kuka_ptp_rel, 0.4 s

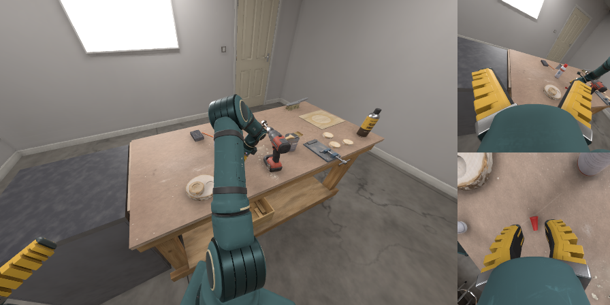R joints 52 33 -45 91 54 65 41, 201 -691 971, 41 16 -90, 35 -94 0, 37. L joints -19 8 -4 141 121 49 33, 436 -39 1239, 47 -88 -7, -85 -47 25, 87. Torso joints 149. Camera 39 -80 1555, 26 -71 -65, -94 -34 0

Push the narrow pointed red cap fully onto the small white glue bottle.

R: PTP_REL {A1 0.28, A2 0.86, A3 0.52, A4 0.02, A5 0.68, A6 -0.64, A7 -0.46}
R: GRIP(35.7)
L: PTP_REL {A1 -0.03, A2 0.08, A3 0.02, A4 -0.07, A5 0.07, A6 -0.05, A7 -0.03}
